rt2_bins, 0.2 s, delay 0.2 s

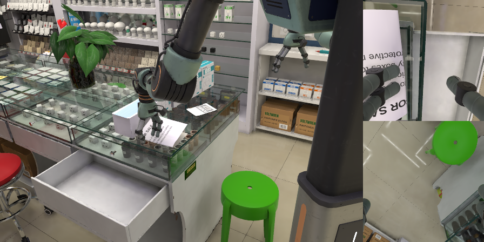R 545 -237 1014, 0 0 -100, 0 100 0, 126, tips 0 -75 146, 12 74 147, -12 74 147. L 423 407 848, -5 5 -100, -70 71 7, 56, tips 0 37 145, 12 -36 147, -12 -36 147. Camera -558 475 1425, 87 -17 -47, -22 -97 -5

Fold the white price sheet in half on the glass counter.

0 128 128 128 128 128 128 0 128 128 128 128 128 128 128 128 128 136 148 127 128 128 128 141 128 128 128 128 128 128 128 128 128
